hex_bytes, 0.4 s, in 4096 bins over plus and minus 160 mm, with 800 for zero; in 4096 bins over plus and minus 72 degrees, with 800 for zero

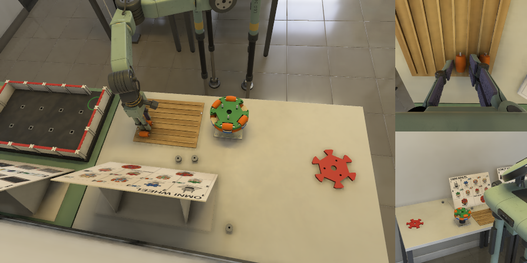R -303 809 496, 0 100 0, -16 0 -99, 35. Base. Camera 838, -10 88 47, 99 12 0

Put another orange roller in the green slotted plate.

800806804800800800FF1800800800
